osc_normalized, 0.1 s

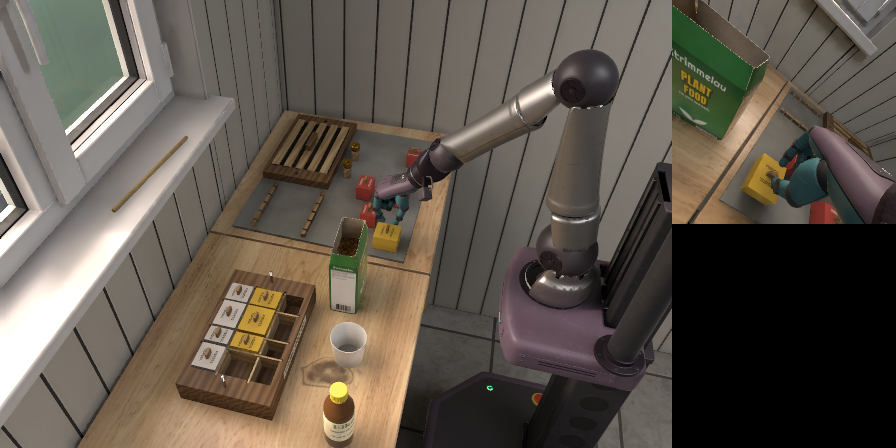R 439 -127 98, 0 0 -100, 100 -1 0, 7, tips 15 31 125, 15 63 125, 6 44 74, -10 40 66, -21 39 60. Base. Camera 284 886 1052, 20 -70 -69, -96 -27 -1

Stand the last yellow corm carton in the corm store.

[0.005, 0.001, -0.040, 0.000, 0.000, 0.000, 0.85, 0.000, 0.000, 0.000, 0.000, 0.000, 0.000, 0.000, 0.000, 0.000, 0.000, 0.000, 0.000, 0.000, 0.000, 0.000, 0.000, 0.000, 0.000]
